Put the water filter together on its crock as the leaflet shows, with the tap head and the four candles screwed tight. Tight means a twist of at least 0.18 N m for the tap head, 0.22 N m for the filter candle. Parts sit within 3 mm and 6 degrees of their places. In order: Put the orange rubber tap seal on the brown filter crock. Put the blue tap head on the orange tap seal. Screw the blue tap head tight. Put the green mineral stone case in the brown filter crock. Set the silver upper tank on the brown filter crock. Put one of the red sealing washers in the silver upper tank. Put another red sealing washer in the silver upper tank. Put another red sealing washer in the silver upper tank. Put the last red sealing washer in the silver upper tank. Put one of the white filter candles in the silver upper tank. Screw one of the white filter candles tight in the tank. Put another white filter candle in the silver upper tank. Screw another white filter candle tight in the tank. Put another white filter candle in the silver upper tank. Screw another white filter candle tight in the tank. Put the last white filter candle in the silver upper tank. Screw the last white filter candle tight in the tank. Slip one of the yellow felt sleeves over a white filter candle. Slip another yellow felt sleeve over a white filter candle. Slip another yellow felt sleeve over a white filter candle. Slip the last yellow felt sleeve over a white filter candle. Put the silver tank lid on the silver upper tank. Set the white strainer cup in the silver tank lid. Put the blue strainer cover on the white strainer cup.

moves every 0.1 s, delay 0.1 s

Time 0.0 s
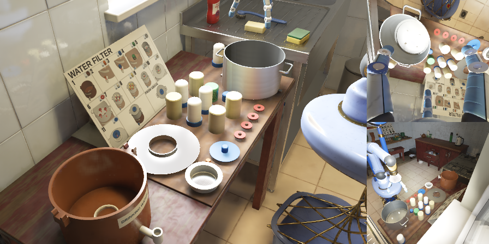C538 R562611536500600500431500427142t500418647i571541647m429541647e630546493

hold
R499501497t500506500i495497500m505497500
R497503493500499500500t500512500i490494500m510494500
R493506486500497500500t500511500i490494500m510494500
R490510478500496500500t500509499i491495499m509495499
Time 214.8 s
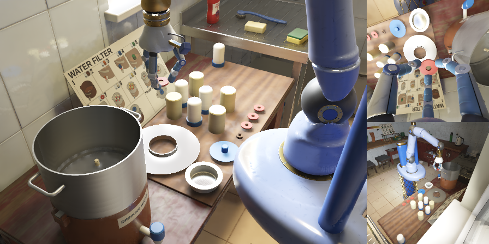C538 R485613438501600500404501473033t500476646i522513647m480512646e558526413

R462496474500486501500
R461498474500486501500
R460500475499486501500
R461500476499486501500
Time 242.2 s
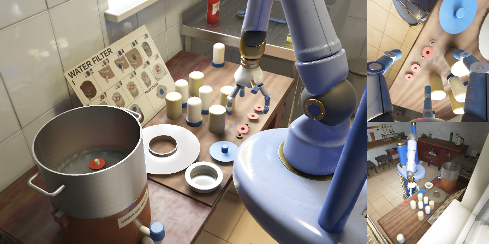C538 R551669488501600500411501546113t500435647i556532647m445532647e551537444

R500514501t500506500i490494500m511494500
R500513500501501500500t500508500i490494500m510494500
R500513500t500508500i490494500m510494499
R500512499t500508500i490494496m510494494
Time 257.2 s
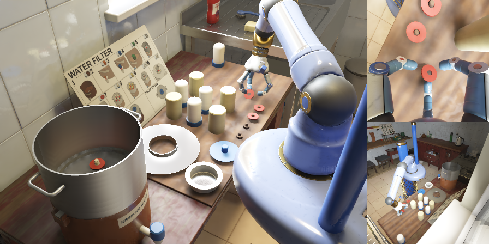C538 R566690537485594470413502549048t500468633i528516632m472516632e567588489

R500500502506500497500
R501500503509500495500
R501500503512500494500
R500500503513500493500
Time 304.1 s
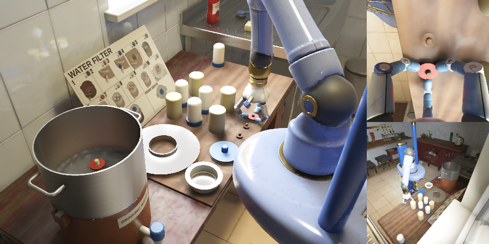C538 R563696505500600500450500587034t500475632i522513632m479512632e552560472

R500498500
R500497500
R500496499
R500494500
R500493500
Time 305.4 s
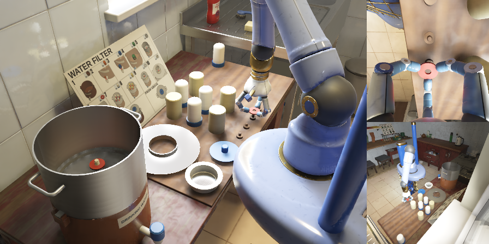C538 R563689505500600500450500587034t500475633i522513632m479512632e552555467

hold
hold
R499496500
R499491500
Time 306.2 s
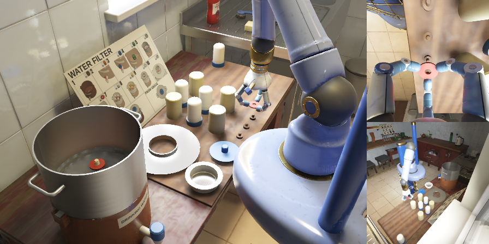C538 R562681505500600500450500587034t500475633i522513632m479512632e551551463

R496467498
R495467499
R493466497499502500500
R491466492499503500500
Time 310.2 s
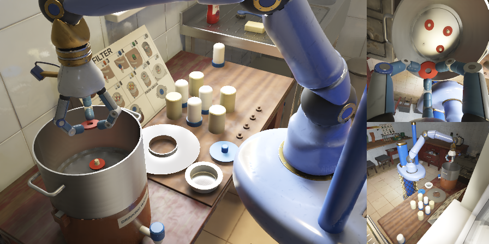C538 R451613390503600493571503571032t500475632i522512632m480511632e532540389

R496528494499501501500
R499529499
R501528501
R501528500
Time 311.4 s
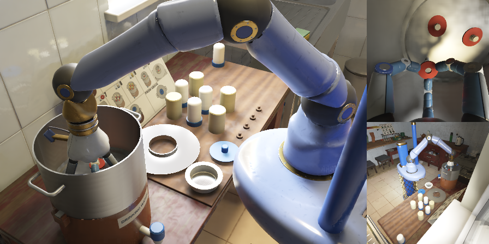C538 R450649385502600493572504569032t500475632i522512632m480512632e522550383

R501512498
R501510498
R501506499
hold
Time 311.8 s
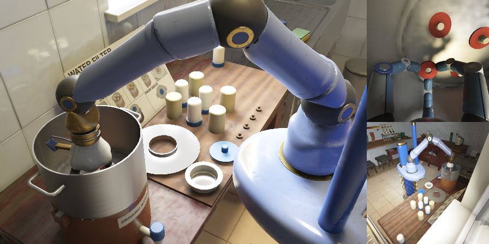C538 R450654385502600493572504569032t500475632i522512632m480512632e521552383

Ri495498497m502498499
hold
R500500500
R500503499
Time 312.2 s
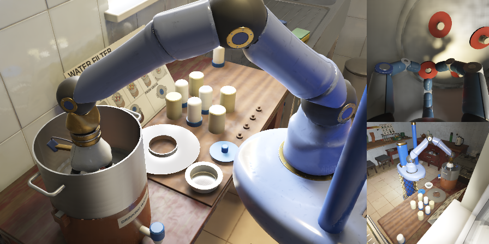C538 R451654385502600493572504569032t500475632i522512632m480511632e521552383

R500506498
R501505498
R501503499
hold
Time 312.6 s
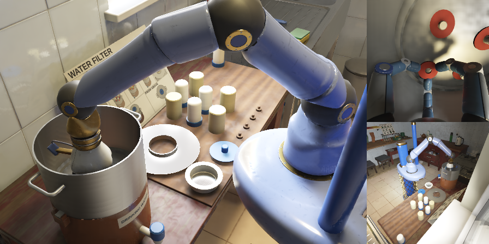C538 R451656384502600493572504569032t500475632i522512632m480511632e520552382

hold
hold
R500500500501500500500
R500501500
R500501500502500500500
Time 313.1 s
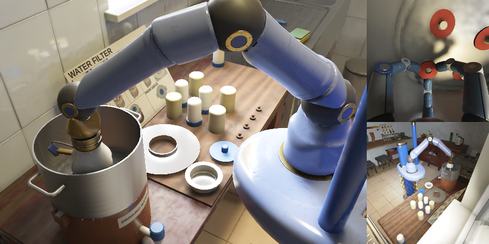C538 R451656384502600493572503569032t500475632i522512632m480511632e520553382

R500501501502500501500
R501502500502500501500
R501503500
R500504500
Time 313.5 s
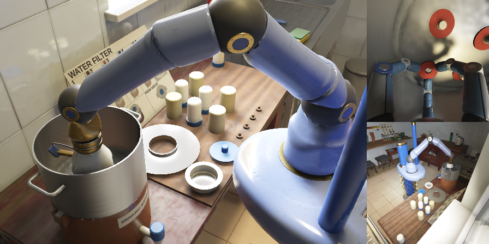C538 R451657384501600496572502569032t500475632i522512632m480511632e520553381

R500504500
R500503500
R500503500
hold
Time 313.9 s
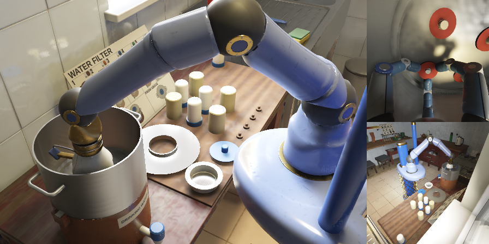C538 R451659384501600496572502569032t500475632i522512632m480511632e520554380

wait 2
Rt500501500i497498499m501499500
Rt500501500i499500500m501500500
Rt500499500i501501500m499500500
Rt500498500i502501500m499501500
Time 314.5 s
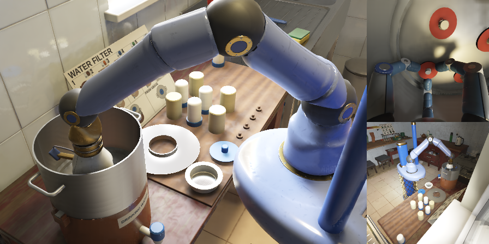C538 R451659384501600496572502569033t500475632i522512632m479511633e520554380

Rt500497500i503501500m498501500
Rt500497500i503502500m497502500
Rt500497500i502501500m497502500
R501500500m497502500
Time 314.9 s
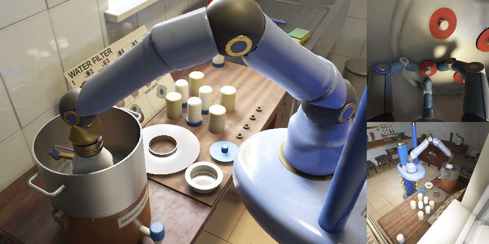C538 R451659384501600496572502569038t500472632i524514632m477512633e520554380

Ri501501500
hold
Rm498501500
hold
Rm498501500
Rm498501500
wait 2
R500497500
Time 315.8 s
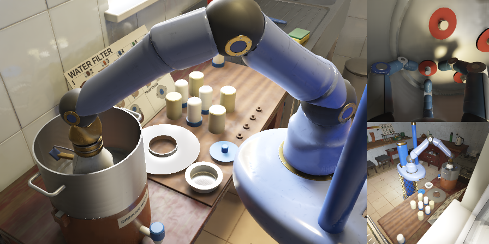C538 R451659384501600496572502570043t500470632i526515632m474515633e520554380

R500494500m498501500
R500490501
R499484502
R498474504m499500500
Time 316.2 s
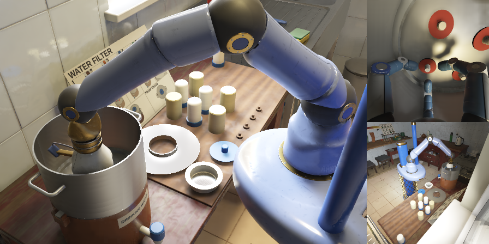C538 R451656384501600496572502570044t500470632i526515632m473516633e520553381

R497465506m500499500
R498459504m501499500
R499455502
R500455503
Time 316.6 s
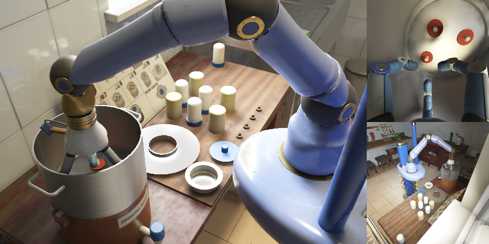C538 R450640386501600496572502569044t500470632i526515632m473515633e524548383

R501457506500499500500
R502460509501495500500
R502464511501491499500
R503473513501487500500
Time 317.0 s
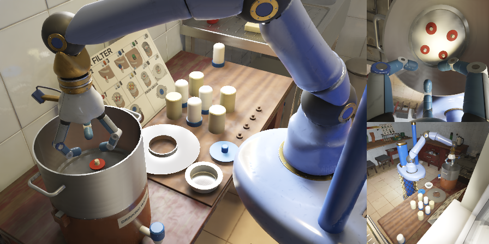C538 R450622389500600497568502573044t500470632i526515632m474515632e530542386

R504481514501484500500
R505485514501484500500
R505487514501484500500
R505488514501484500500e504496504
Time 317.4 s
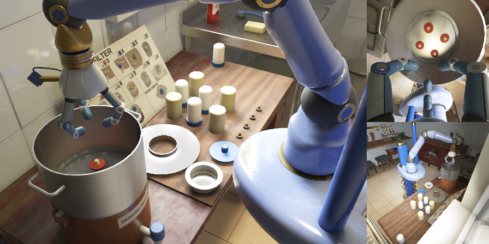C538 R452613395500600498549501587044t500470632i526515632m474515632e532539390

R504488512501484500500
R503489510501486500500
R503491509501488500500
R503494507500492500500
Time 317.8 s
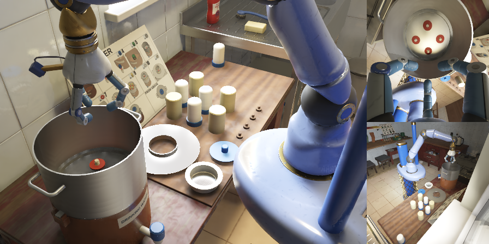C538 R454608400500600500529500596044t500470632i526515632m474515632e534538392

R502496504500496500500
hold
hold
hold
Rt500499501i501501501m499501501
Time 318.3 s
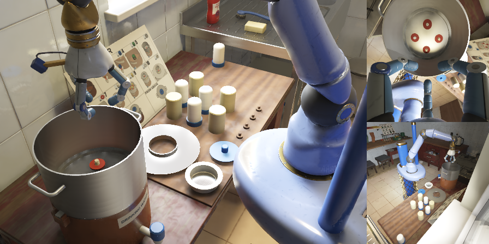C538 R454607401500600500523500597044t500470632i526515632m474515632e535537394

Rt500490508i509505508m492505508
Rt500473515i525514515m476514515
Rt500462514i537521513m463522513
Rt500461506i534520506m466520506
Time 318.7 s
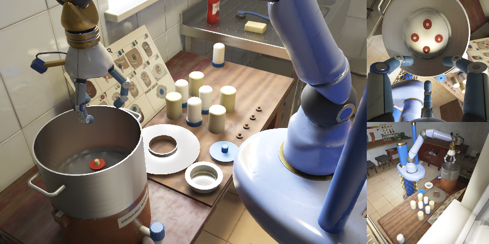C538 R454607401500600500523500597081t500452645i542524645m458524645e535537394

Rt500476500m479513499
Rt500487498i510506498m491505498
hold
hold
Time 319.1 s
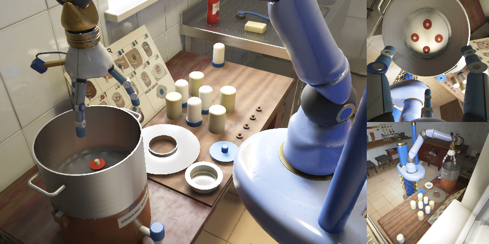C538 R454607401500600500523500597142t500419647i570541647m430540647e535537394

R502500504500498500500t500507500i497498500m503498500
R504501510500495500500t500513500i491495500m508495500
R509502519500492500500i490494500m510494500
R514502527500489500500t500508499i491495499m509495499
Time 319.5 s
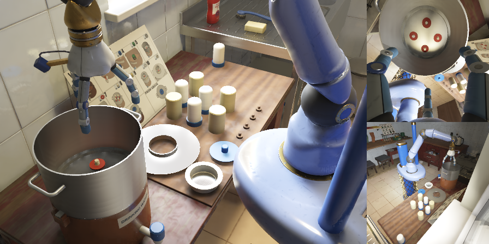C538 R456607404500600500518500598131t500428647i564537647m436537647e536536395

R518502533500485500500t500505499i491495499m509495499
R521503536500483500500t500505500i491494500m509495500
R521503537500483500500t500505500i490494500m510494500
R520502538500483500500t500507500i489494500m511494500
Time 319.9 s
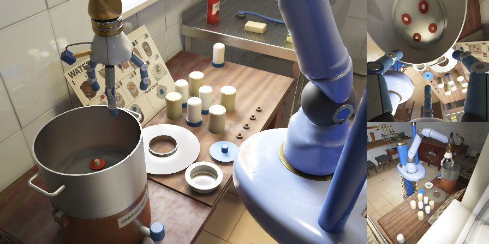C538 R464609419500600499495501600108t500436647i553531647m447530647e541533401

R522504540500483499500t500508500i490494500m510494500
R523506541501483499500t500508500i490494500m510494500
R522506539501483500500t500508500i490494500m510494500
R521505538500483500500t500508500i495497500m504498500
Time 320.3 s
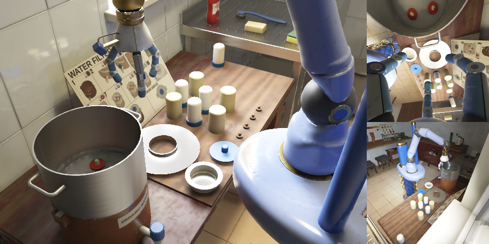C538 R473611436500600500469500595083t500445647i541523647m459523647e546530407

R521507536500483499500t500508500i496498500m504498500
R521511535501483499500t500510500i497498500m503498500
R521513533501483500500t500501500
R521514532500483500500t500504499i492495498m508495498
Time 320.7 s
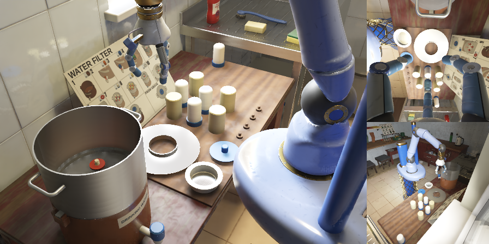C538 R482615452501600500445500584068t500456647i535520647m465520647e549529412

R519514532500482500500t500504500i499499500m501500500
R517514531500483500500
R517517531501483500500t500501500i501501500m499501500
R517519531501482500500t500502500i501501500m499501500
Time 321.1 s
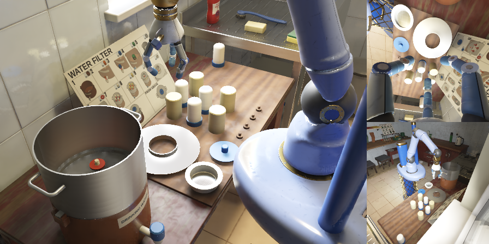C538 R491621466500600499425501567062t500460646i533519646m467519646e548530417

R517520530500482500500e490506512
R516520528500483500500
R515520527501483500500
R516519528501483500500
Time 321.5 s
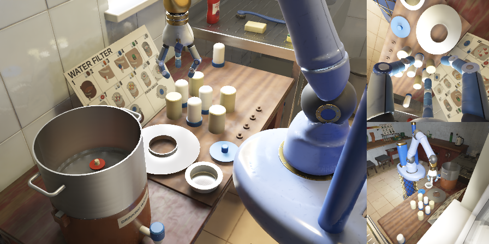C538 R498631479500600499410501544061t500461646i533519646m467520646e544532423

R517520529501483500500
R518522529500483500500
R517524528500484500500
R516526527501485500500
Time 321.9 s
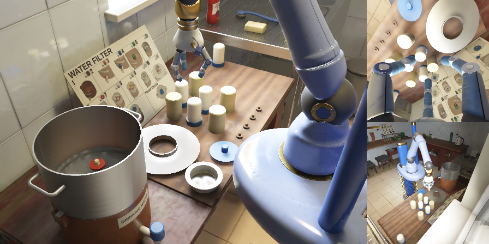C538 R505640492501600499402501519061t500461646i533519646m467520646e542536432

R512528522501488500500
R507529516501491500500
R502529509501495500500
R500528504
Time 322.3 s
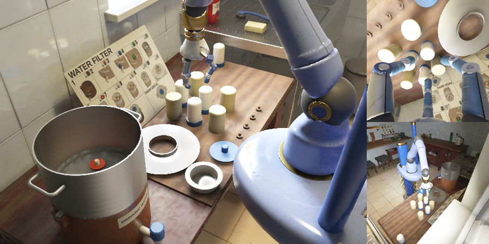C538 R510653501501600500400501503061t500461646i533519646m467520646e539542441

R500527500
R500525498
R500520499
R501516500
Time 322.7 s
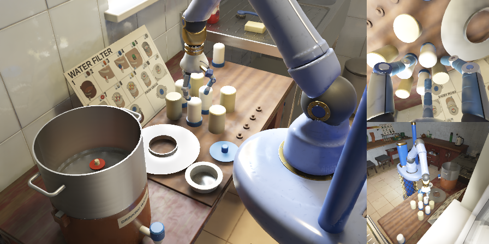C538 R509664501501600500400501502061t500461646i533519646m467520646e535547446

R502514500
R501512499
R500512499
R500511500
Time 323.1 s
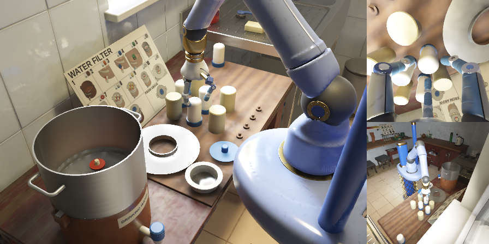C538 R510670501501600500400501502061t500461646i533519646m467520646e533550449

R500507501
R500503500
R500501500
hold
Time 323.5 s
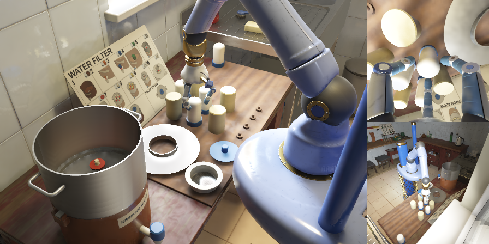C538 R510673501501600500400501502061t500461646i533519646m467520646e532552450

hold
R500500499
R500501499
R500502499
R501503498
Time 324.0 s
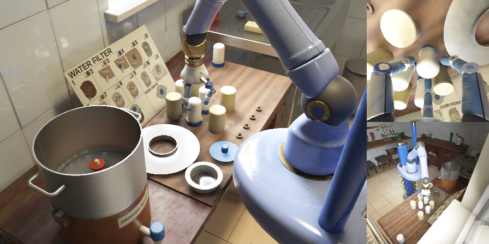C538 R510674501501600500400501502061t500461646i533519646m467520646e532552450

R500502498
R499501499
hold
R500500500
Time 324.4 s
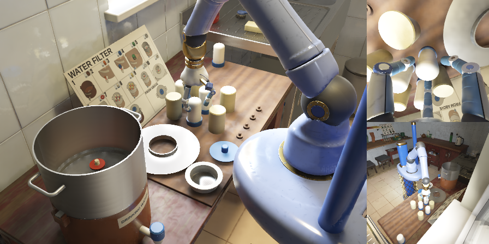C538 R510675500501600500400501502061t500461646i533519646m467520646e532552450

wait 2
Rt500502500i498499500m502499500
Rt500505500i496498500m504497500
hold
Rt500505500i496498500m504498500
Rt500504500i496498500m504498500
Rt500505500m504498500
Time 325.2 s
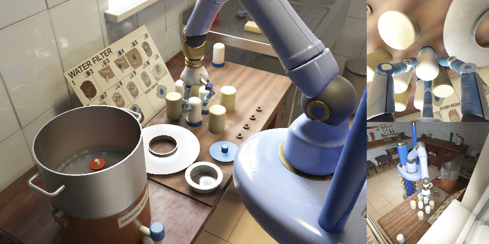C538 R510675500501600500400501502052t500466646i530517646m470517646e532552450

Rt500499500i497498500m501499500
Rt500499500i497498500m499500500
Ri496498500
Rt500504499i498499499m504498499
Rt500508498i493496497m510494497
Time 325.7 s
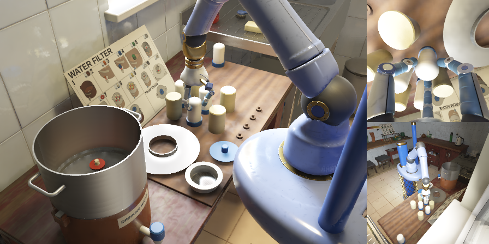C538 R510675500501600500400501502047t500468646i526515646m472516646e532552450

Rt500512497i488493495m515492495
Ri487492495m514492495
hold
R500499499t500510496
R500498499
R500495500
R500492500e500497496
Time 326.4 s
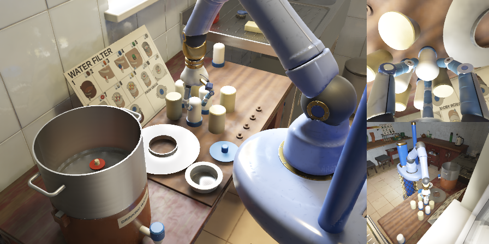C538 R510674500501600500400501502045t500470646i525514646m473516646e532552450

R500489500e500495494
R499486500
R500481500
R500476500
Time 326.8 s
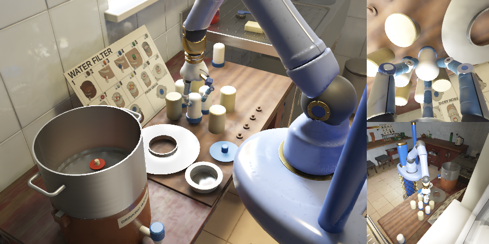C538 R509669500501600501400501502045t500470646i525514646m473516646e533550448

R500473501
R500471501
R501469500
R502469499
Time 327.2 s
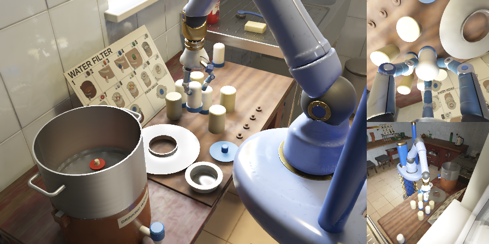C538 R509657501501600501400501502045t500470646i525514646m473516646e536545444

R502473499
R501477499
R500484500
R500489500
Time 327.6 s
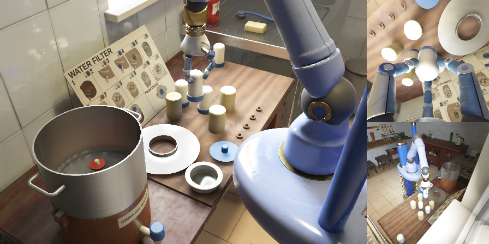C538 R510646500501600501400501503044t500470646i525514646m473516646e540540440

hold
hold
hold
hold
R499495499500498500500
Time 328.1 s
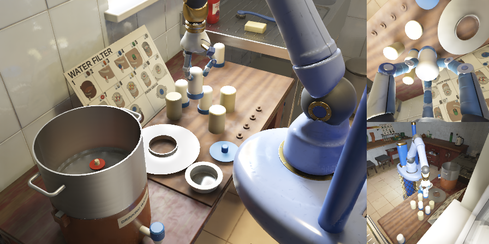C538 R510645500501600501400501502044t500470646i525514646m473516646e541539439

R499488498500496500500
R498478495500492500500
R497469494500489500500t500510497i487494495m514493495
R496463494499486500500
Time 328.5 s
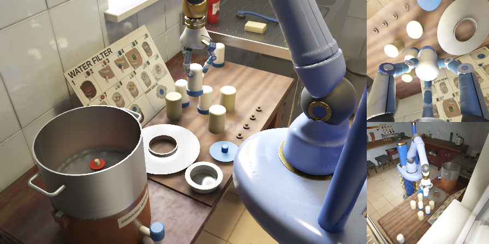C538 R510640499501600501400501496044t500470646i525514646m473516646e543537437

R495460494499484500500
R493461491500483500500
R492465488500483500500
R490470483500483500500
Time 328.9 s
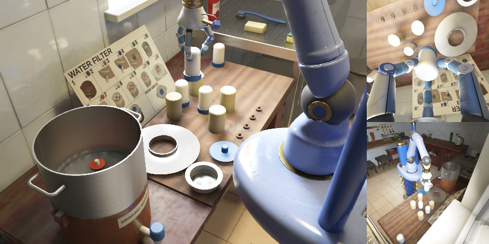C538 R507623496500600501404501473044t500470646i525515646m473516646e549533432

R490475479500483500500
R489480476499483500500
R488484475499483499500
R486487475500483499500
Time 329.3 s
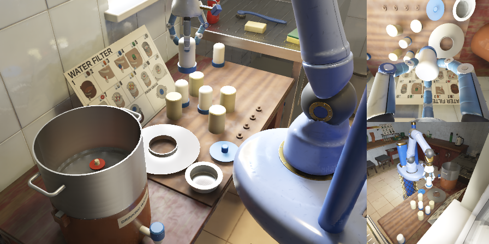C538 R503612487500600501414500449044t500470646i525515646m473516646e553530427

R485489474500484500500
R486489474499484500500
R487488473499483500500
R486487473500483500500
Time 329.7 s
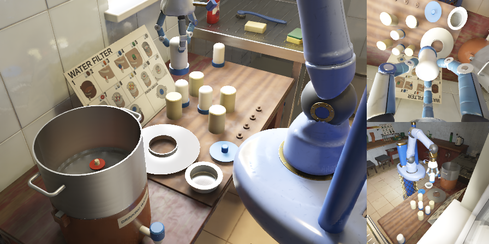C538 R497607476501600501430501429044t500470646i525515646m473516646e556528423

R487487473500483500500
R487489473499483500500
R487490473499484500500
R486490472499483500500
